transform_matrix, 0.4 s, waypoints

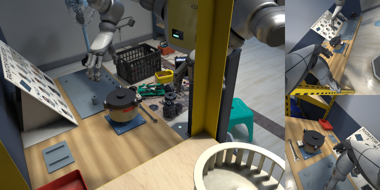R 480 -110 137, 0 0 -100, 95 30 1, 104, tips 8 -17 129, 25 120 131, 6 120 132, -11 120 127. L 411 268 187, -1 0 -100, -61 79 0, 104, tips 9 10 133, 26 -112 134, 7 -112 135, -11 -43 71. Base. Camera 901 583 553, -53 -63 -56, -72 69 -8
right matrix: -0.301 0.954 0.005 0.480 0.954 0.301 0.003 -0.110 0.001 0.005 -1.000 0.137; gripper: 0.104; thumb: 0.008 -0.017 0.129; index: 0.025 0.120 0.131; middle: 0.006 0.120 0.132; ring: -0.011 0.120 0.127
left matrix: -0.789 -0.614 -0.005 0.411 -0.614 0.789 0.000 0.268 0.004 0.003 -1.000 0.187; gripper: 0.104; thumb: 0.009 0.010 0.133; index: 0.026 -0.112 0.134; middle: 0.007 -0.112 0.135; ring: -0.011 -0.043 0.071
base: 0.000 0.000 0.000

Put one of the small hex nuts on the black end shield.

right matrix: -0.259 0.966 -0.002 0.473 0.966 0.259 0.001 -0.136 0.001 -0.002 -1.000 0.103; middle: 0.007 0.119 0.132; ring: -0.012 0.120 0.128
left matrix: -0.789 -0.614 -0.005 0.411 -0.614 0.789 0.001 0.268 0.004 0.003 -1.000 0.187; gripper: 0.103; thumb: 0.008 0.010 0.133; middle: 0.007 -0.113 0.135
